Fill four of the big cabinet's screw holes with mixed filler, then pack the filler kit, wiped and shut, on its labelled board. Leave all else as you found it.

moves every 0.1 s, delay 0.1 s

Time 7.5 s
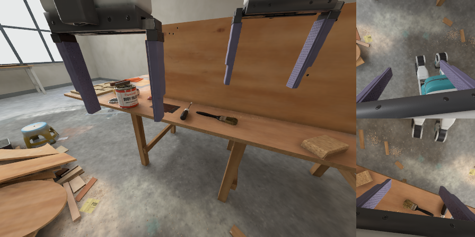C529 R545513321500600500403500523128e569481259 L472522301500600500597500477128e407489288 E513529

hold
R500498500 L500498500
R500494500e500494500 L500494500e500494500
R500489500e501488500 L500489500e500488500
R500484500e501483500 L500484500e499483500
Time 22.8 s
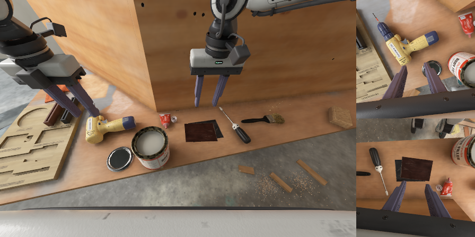C552 R522574327500600500400500499051e582487287 L424570314500600500600500499046e370510263 E500552

R499534496500499500500e498511508 L500500500
R500521497
R500509499
R500503500
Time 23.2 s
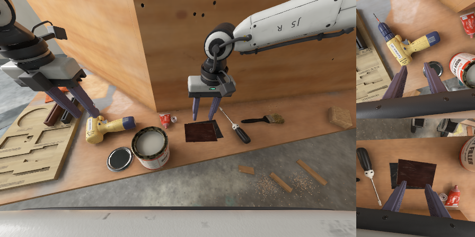C552 R522589325501600500400501498051e581492291 L424570315500600500600500499046e370510263 E500552

hold
hold
R500507500
R500516500
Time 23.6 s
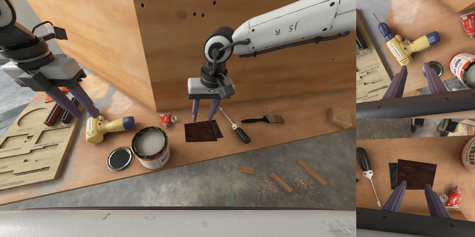C552 R522590325500600500400500498051e581492291 L424570315500600500600500499046e370510263 E500552

R501528500500499500500
R501535500
R500532500e502522510
R501524499501498500500
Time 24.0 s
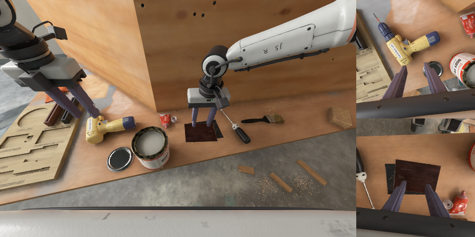C552 R522603325501600499400501497051e580501295 L424570315500600500600500499046e370510263 E500552

R503514494501494501500
R505507488500490501500
R509503483500485500500
R512502479500481499500
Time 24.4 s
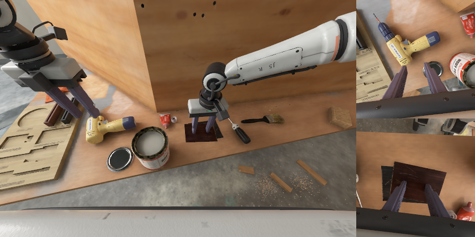C552 R523609322500600500401500489050e582503296 L424570315500600500600500499046e370510263 E500552

R513502477499480500500
R513502477499480500500e518504493
R513502477500480500500e520510493
R513502476500480500500
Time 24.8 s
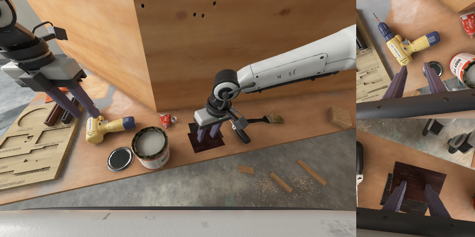C552 R528609313500600500408500460050e590503293 L424571315500600500600500499046e370510263 E500552

R513502476499480499500
R512502478499481499500
R509502483499485500500
R506502488499490500500e509506496
